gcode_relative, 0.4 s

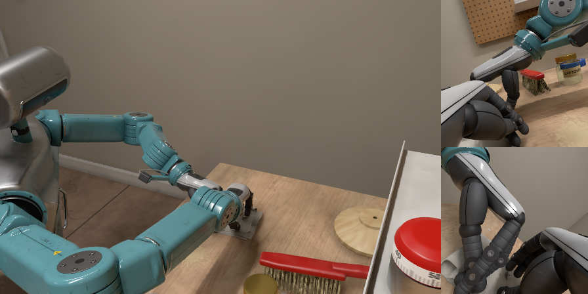R 586 -202 26, 23 25 -94, 63 70 34, 25, tips 15 27 124, 21 66 126, 4 67 125. L 521 -202 20, 1 -60 -80, -79 49 -37, 0, tips 14 -60 119, 23 -47 125, 5 -41 122. Camera 330 -939 642, 25 84 -48, 95 -31 -5

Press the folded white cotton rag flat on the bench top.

T1 G91 G1 X3.1 Y-2.2 Z-1.9
